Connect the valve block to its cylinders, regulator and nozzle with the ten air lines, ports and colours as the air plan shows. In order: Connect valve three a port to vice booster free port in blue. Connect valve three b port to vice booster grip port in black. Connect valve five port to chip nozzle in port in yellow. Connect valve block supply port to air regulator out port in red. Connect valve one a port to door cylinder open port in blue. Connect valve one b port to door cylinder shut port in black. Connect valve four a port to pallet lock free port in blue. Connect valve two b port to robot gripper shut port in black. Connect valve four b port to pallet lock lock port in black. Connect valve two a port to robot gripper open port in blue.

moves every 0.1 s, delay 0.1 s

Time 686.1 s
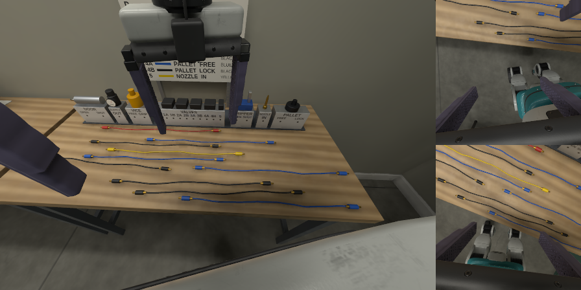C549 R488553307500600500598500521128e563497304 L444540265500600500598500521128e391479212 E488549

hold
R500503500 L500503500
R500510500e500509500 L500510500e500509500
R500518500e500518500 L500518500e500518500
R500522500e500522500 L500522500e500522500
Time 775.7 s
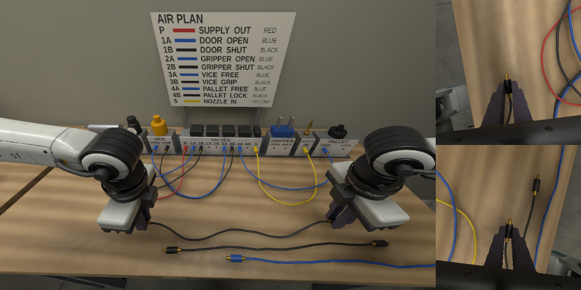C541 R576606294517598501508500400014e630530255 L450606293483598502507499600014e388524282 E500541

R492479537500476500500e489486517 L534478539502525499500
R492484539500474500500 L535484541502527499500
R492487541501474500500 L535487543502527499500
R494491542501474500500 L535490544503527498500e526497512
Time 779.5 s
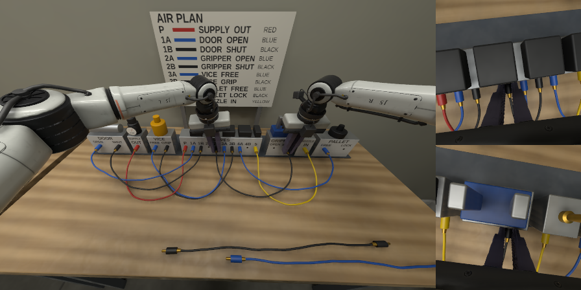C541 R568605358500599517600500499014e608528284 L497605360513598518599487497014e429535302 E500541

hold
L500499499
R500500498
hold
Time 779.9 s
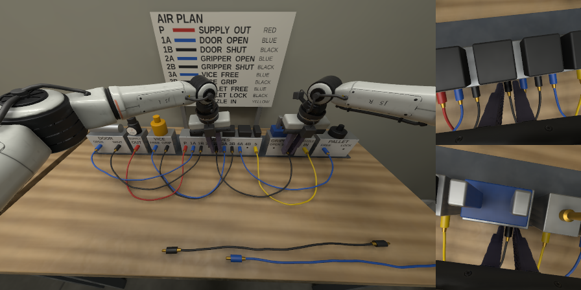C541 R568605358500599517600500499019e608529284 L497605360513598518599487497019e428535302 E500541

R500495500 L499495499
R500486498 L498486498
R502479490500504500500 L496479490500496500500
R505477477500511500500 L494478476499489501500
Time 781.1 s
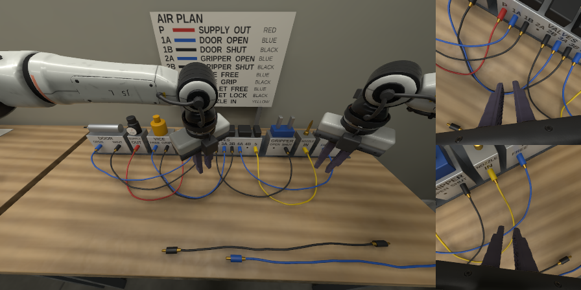C541 R579591325510598514580500440019e625524262 L487591325496598520581492558019e416518296 E500541

R523504451499526500504 L484504447497473502500
R523506452499526500500 L484506448497473502500e498490496
R522509454499526500500 L485508451497473501500e499492496
R521511457499526500500 L486511454497473501500e499496498
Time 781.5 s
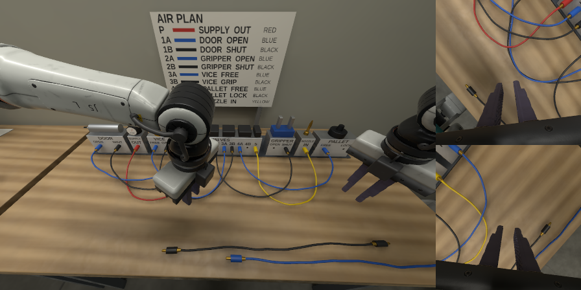C541 R589592304514598510551501414023e633531245 L480592302487598514552495585022e415514294 E500541

R520514461498525500500 L486514458497474501503e499500500
R519516465498525499500 L487516462497474501500e498501501
R517520471499521499500 L488520469497478500500
R514524479499512500500 L490524478498487500500
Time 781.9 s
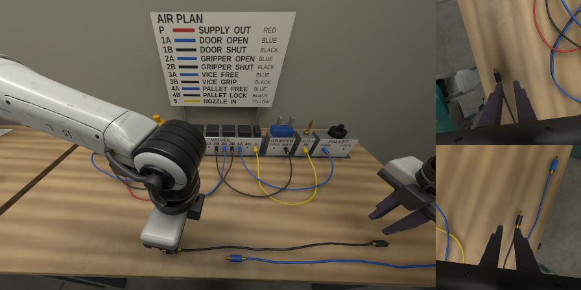C541 R599599285517599502511500401023e636542229 L473599282483598503510498599024e414513294 E500541

R509520488499505500500 L493520487499495500500
R504509495 L497509494
R501502499
hold
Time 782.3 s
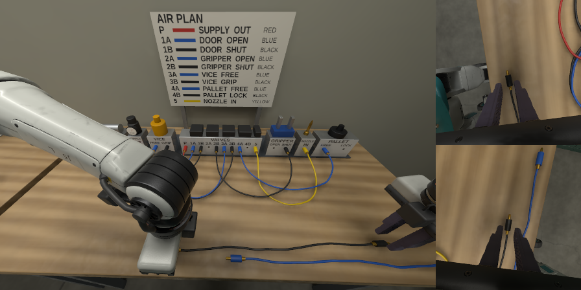C541 R602606281517599500503500400023e636547221 L471606277483598501503500600025e414516295 E500541

hold
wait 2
R501509501 L499509501500497500500
R503518501500501500500 L498518502500495500500
R504520501 L497520502
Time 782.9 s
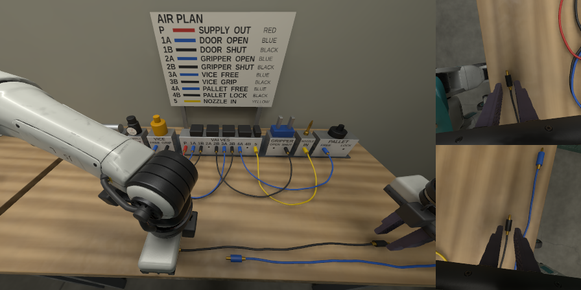C541 R602608281517599500503500400023e636547221 L471607277483598500501500600025e414517295 E500541

R503517501 L497518501500499500500
R502512500 L498513500
R501507500501500500477 L499507500500500500475
hold
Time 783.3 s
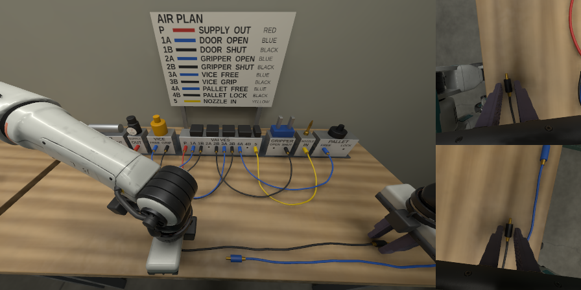C541 R604615281517599500502499400023e636547220 L470615277482598500498500600025e414522297 E500541

R500501500500500500500
L500500500
hold
hold
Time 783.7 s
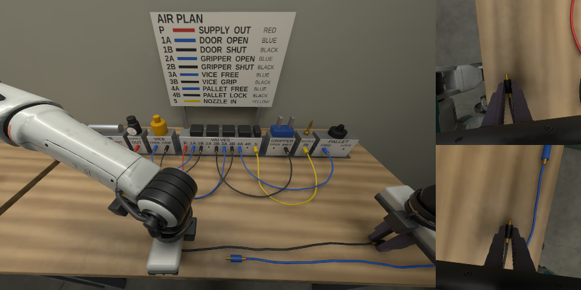C541 R604616281517599500502500400014e635547220 L469616277482598500498500600014e414522297 E500541

R500498500 L501498500
R499488503 L504488503
R499476508500499500500 L510477509500501500500
R502470519498492500500 L521470522502508500500e512482498
R506469530497485500500 L531469534503516500500e521482500
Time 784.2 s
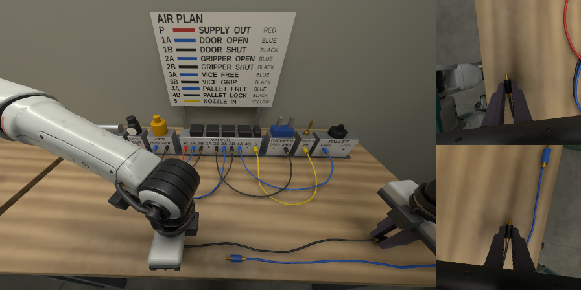C541 R604610283517598501503500400014e636547221 L472610279482598500499500600014e414520296 E500541

R510474538496479499500 L536474541504522499500e523489502
R512480542495476498500 L537480545505526499500e522494503
R513484544496475498500 L538485548505527498500
R515488545497474498500 L539488550505527497500
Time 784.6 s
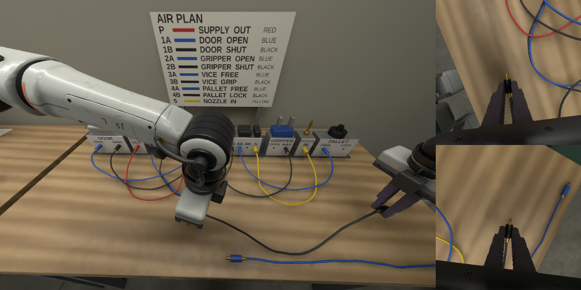C541 R607600296518598499527494404014e635538236 L484600294484598509524495597014e424514297 E500541

R516492546497474497500 L539491551505527497500
R516494546497474496500e489483531 L538494551505528496500
R516496545497474496500 L536497549505528496500
R516497543498474496500 L533499547505527495500
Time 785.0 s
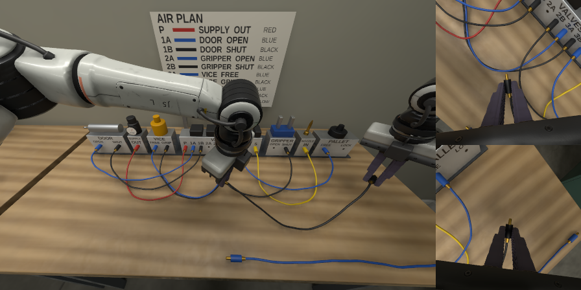C541 R614595318521598500565486426014e631531250 L503594318495598520565488575014e433517299 E500541

R515501539498474496500 L530501543504527495500
R513503536499474495500 L528503539503528495500
R512505532499474495500 L524504535503528494500
R511507528499474495500 L521507530503527494500
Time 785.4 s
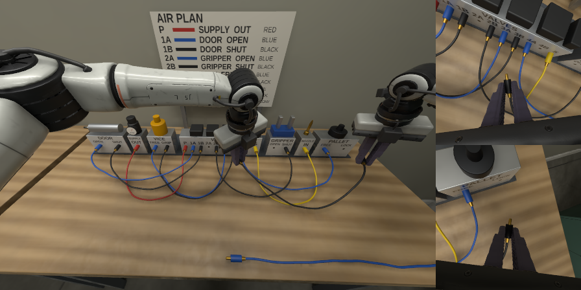C541 R620594336526596506588479457014e626528261 L517594337511597524589480542014e438524301 E500541

R511510525500475495500 L518510527502527494500
R510513523500476495500 L516514525501526495500
R510520521500485496500 L513521522501516497500
R509524517501494498500e494503511 L511524518501506498500
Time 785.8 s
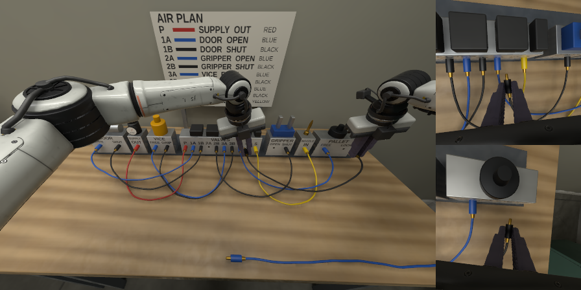C541 R625598347529595515596472493014e624529265 L525598350527595517596472503014e441533303 E500541

R506516509e497503506 L507516510
R502504503e500501500 L502505503
hold
hold
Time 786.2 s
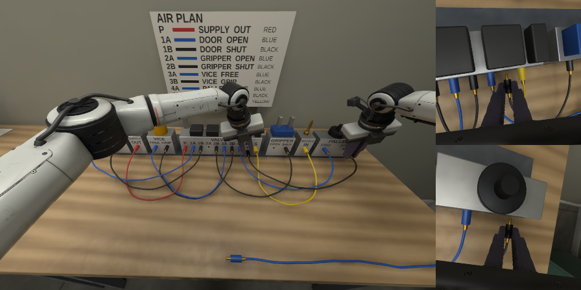C541 R627605352529594517596470498014e622530268 L528605354530594517595470498014e445539303 E500541

hold
hold
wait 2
R500500503499500500500 L501500503
R500499506 L502499506501501500500
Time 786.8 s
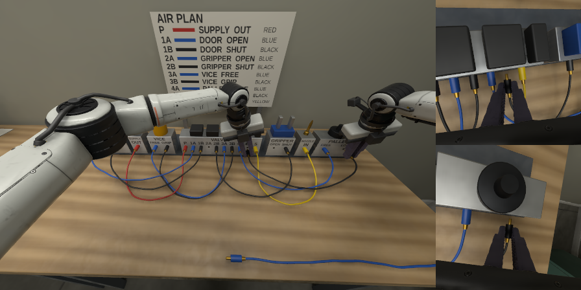C541 R627605352529594517596471498014e622530268 L528605354530594517595470498014e445539303 E500541

R500500508499499500500 L501499508
R500500508 L500500509
R500500510 L500500510
R500500513 L501499513
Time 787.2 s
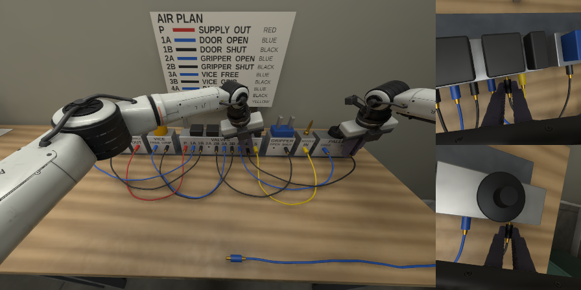C541 R627605355529594515596471499014e620530271 L529605357530594517595470497014e447539303 E500541

R500500514 L501500515501499500500
R501500515 L501500515
hold
L501500509
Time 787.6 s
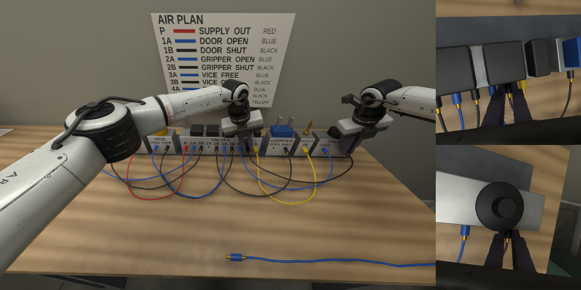C540 R627605358529595514596471499014e617531276 L529605360529595515596471497014e452540303 E500541

R501500504 L501500504
R500500499 L501500499
R500500498 L500500497
hold
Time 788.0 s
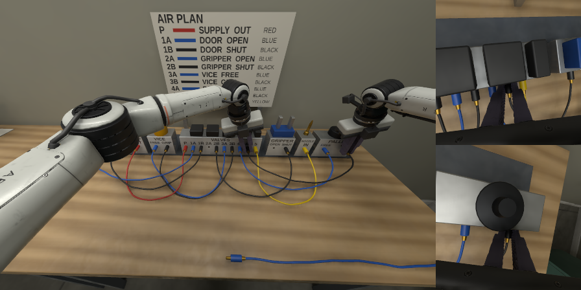C541 R627605357529594515596470499014e619530273 L529605360529594517596471498014e450539302 E500541

L500499498
hold
R500500499500500500510 L500499498500500500510
R500500499500500500505 L500499498500500500505
hold
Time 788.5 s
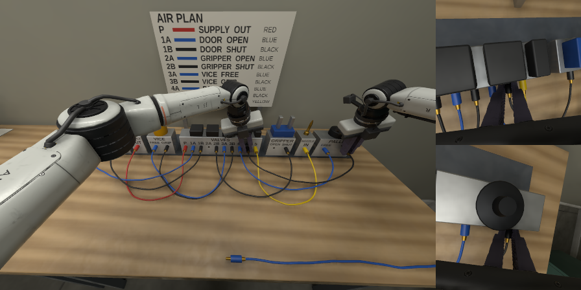C541 R627605357529594516596470499014e619530272 L529605359529594518596471497014e449539302 E500541

hold
hold
hold
R500498500 L499499500
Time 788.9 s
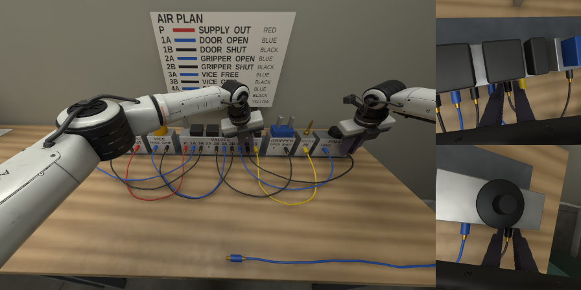C541 R627605357529594516596471499019e619530273 L529604359529594518596471497019e449539302 E500541

R497490498 L497491498
R495482495500502500500 L495483495500499500500
R495478483500508501500 L492479483500493501500
R496479470500514503500 L491479470499486503500
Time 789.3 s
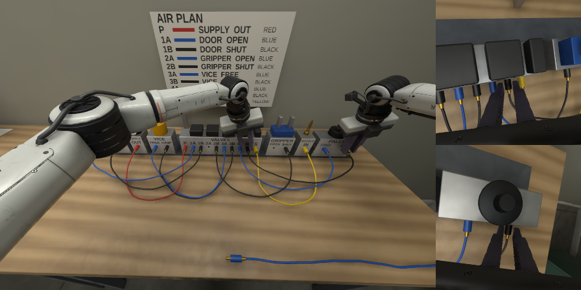C541 R626601356529594516596470498019e620529271 L528601358529594518596471498019e446537302 E500541

R500483462501520504500 L491483463499480505500
R504488458501525505500 L492488459499476505500e497473496
R506492454501527505500 L492492455498474505500e502472494
R507494450501527505503 L492494451497473505503
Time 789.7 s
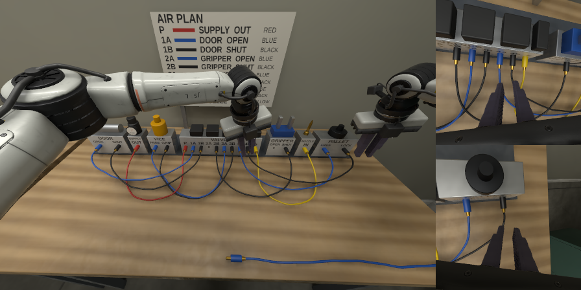C541 R626593340528596509592476470019e626528261 L524593343518595524594476525019e441526301 E500541

R509496446502527505500 L492496447496473505500
R511499444502527505500 L492498445496474504500
R511501443502527504500 L491500444496474504500
R511503444503527503500 L491503444496474504500
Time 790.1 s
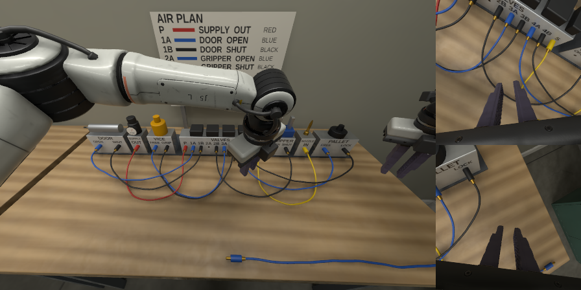C541 R630591317523597503574484435022e633534243 L520591320502597525577483561022e444517299 E500541

R512505445503527503500 L492505445495474503500
R513507446503527503500e500531452 L493507446495474503500
R512509449503527503503 L493509450495474503500
R512512453504526502500e492524456 L493511454494474502503
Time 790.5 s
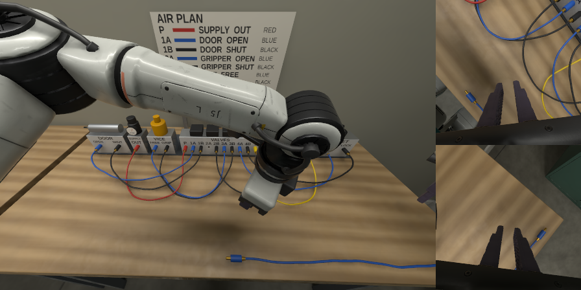C541 R635593293519598500543492410022e636546222 L516593296489598517548490587022e451513296 E500541

R512515458504526501500e490514457 L493514459494474501500
R511518463503525500500e489506459 L492517464495475501500
R510522472502518500500e490498466 L493521472496483501500
R509523481501509500500e492492473 L494523481498492500500
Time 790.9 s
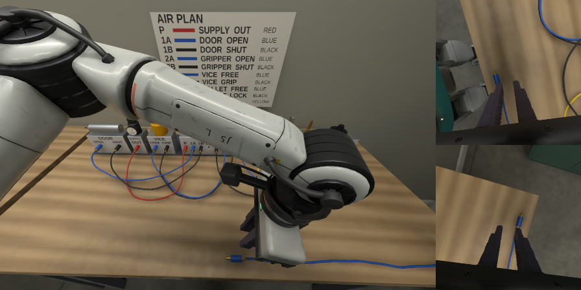C541 R640600275518598500506499400025e631554203 L513599278483598504511498599025e455514296 E500541

R505514490e496493487 L497515491499497499500
R501504497 L499505498
hold
L500500500
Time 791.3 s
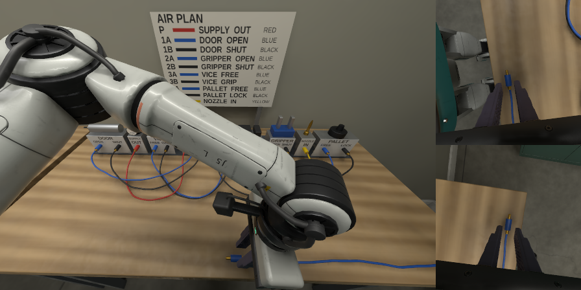C541 R642606270517598499497500400025e629551196 L512606273483599501503499600025e456517297 E500541

hold
hold
R502509501 L499509500
R504518501500501500500 L498518500500499500500
R504521500 L497520500
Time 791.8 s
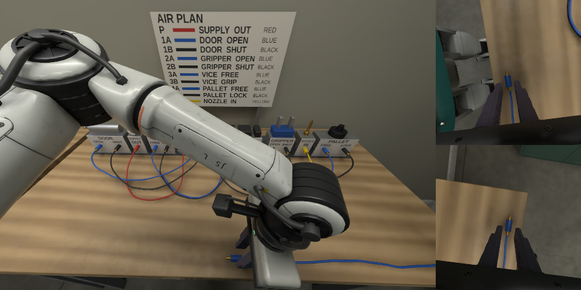C541 R643608270518598499497500400025e629551196 L511608273483599501503500600025e456518297 E500541

R503518500 L497517500
R502512500 L498512500
R501507500500500500475 L499507500500500500475
R501503500 L499504500
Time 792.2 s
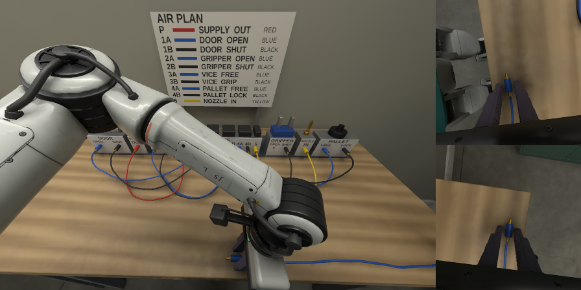C541 R644615270517598499497499400025e629551195 L510615273483599501503500600025e456521298 E500541

hold
hold
hold
hold
R499498501 L500498501
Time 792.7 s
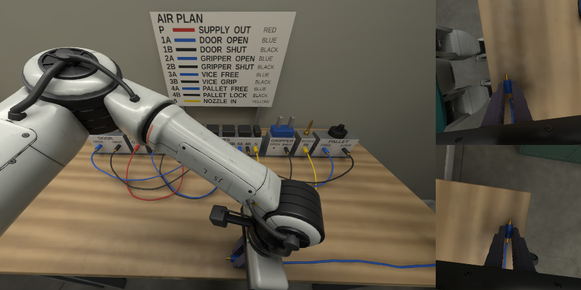C541 R644616270517598499497499400014e629550195 L510616273483599501503500600014e456522298 E500541

R494488504 L501488503
R486478509500499500500e503502508 L501477508500501500500e494486497
R472472519500494500500e508499520 L498472519500506500500
R461471530500489500500e512492532 L494471529500511500500
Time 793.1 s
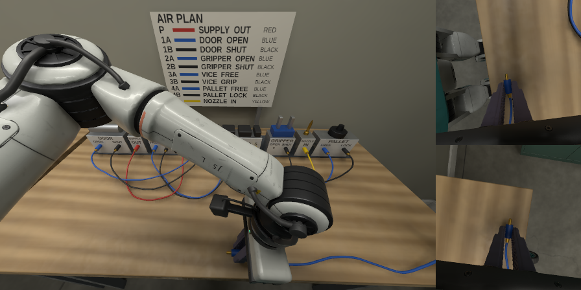C541 R641611272518598499497500400014e630551197 L510610275483599501503500600014e455519298 E500541

R454476537499483501500e513488541 L490476536501516500500
R452481540500479501500e510487548 L488481539501520500500
R451486540500479501500 L488486540502521500500
R451488541500479501500 L487489541502521500500
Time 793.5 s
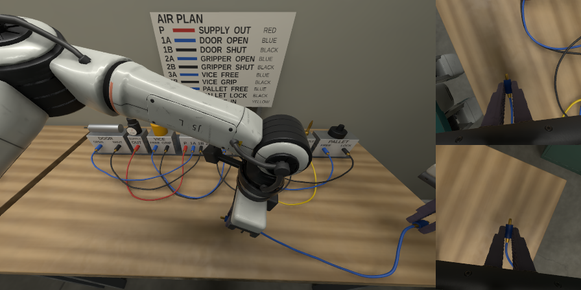C541 R620599289517598504525499403014e635546215 L506599292484599506530499595014e445515298 E500541

R451490542500480501500 L486490541501521500500
R451492543501480501500 L486492542501520500500
R451494544501479500500 L486494542502520499500
R452495544501479500500 L486495543502521499500
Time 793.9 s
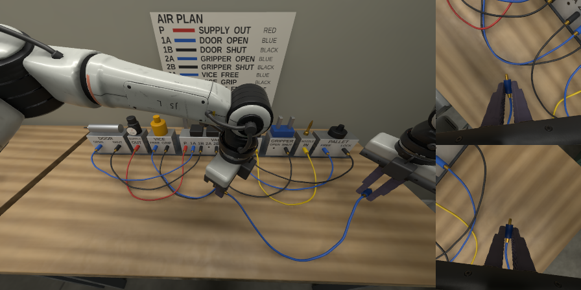C541 R601596305515599508550499414014e635538240 L501595308487599512555497583014e435516299 E500541

R452496544501478501500e479485551 L486496543501522499500
R453498544501476501500e475487548 L486498543501523499500
R455500545501475501500e472490545 L486500544502525499500
R457502544501473501500 L487502543502527499500
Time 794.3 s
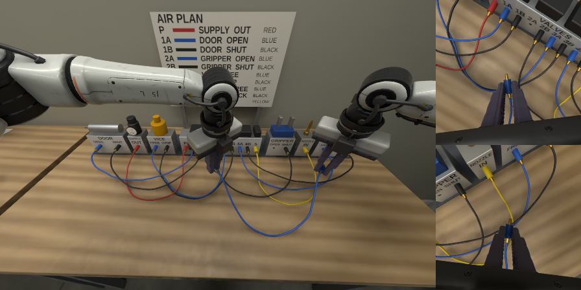C541 R577594327511599513580499439014e625531264 L493594329495598517582494557014e426519299 E500541

R462504540501472500500 L489504539501528499500
R468506536501472500500 L491506534501528499500
R475509532501472501500 L493509530501528498500
R482514528501474501500 L495514527501526498500
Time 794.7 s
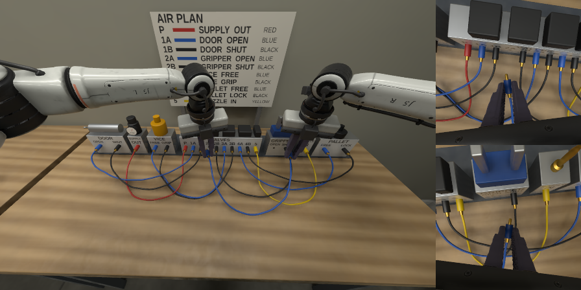C541 R560596344504599516597499478014e613530280 L489596346504598518598492518014e420525299 E500541

R489521524501484500500 L498521523501517499500
R495525519501494500500 L501524518
R499517511 L501516510
hold
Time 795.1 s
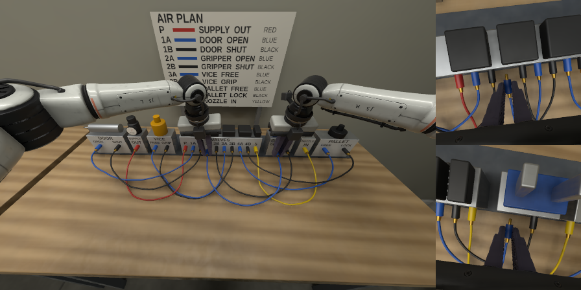C541 R556604353501599516600500498014e606534286 L488604354509598517600491498014e420532300 E500541

L500500499500501500500
R501499500
L500500500
hold
